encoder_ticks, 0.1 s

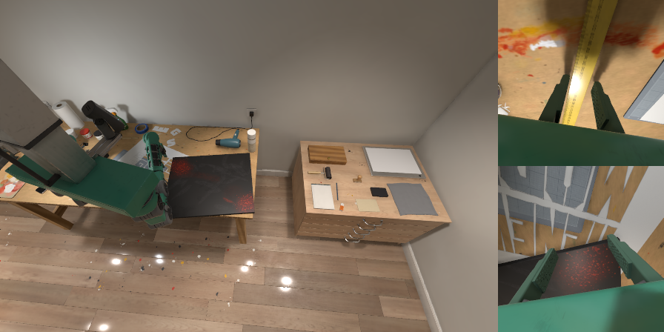R joints -35 6 72 26 132 131 56, 455 87 839, 0 0 -100, 93 36 0, 90. L joints 56 7 51 45 133 130 67, 312 693 779, 0 0 -100, -17 -99 0, 39. Torso joints 200. Base. Camera -253 -822 2040, 57 20 -80, 30 -95 -2
1644,2120,2867,2342,3550,3541,2691,90,2682,2132,2631,2557,3561,3526,2815,39,200,0,0,2048

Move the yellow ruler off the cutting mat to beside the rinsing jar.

1644,2120,2866,2342,3550,3541,2691,90,2678,2134,2607,2561,3583,3494,2829,44,200,0,0,2048
